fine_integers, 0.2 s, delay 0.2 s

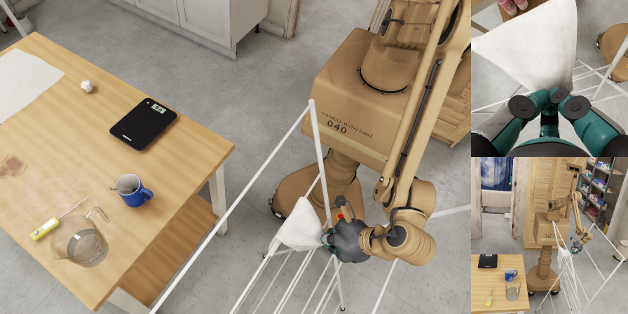R 574 95 1056, 0 -56 -83, -61 66 -44, 0, tips 0 -8 117, 8 5 119, -12 7 119. Camera 936 63 1855, -45 -32 -84, -57 82 0
57434,9494,105597,9145,-26830,8214,23,0,-786,11741,822,475,11870,-1229,710,11868

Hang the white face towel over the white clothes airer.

57421,8533,102108,9123,-26772,8325,0,0,443,10703,-704,-383,10428,401,-264,10264
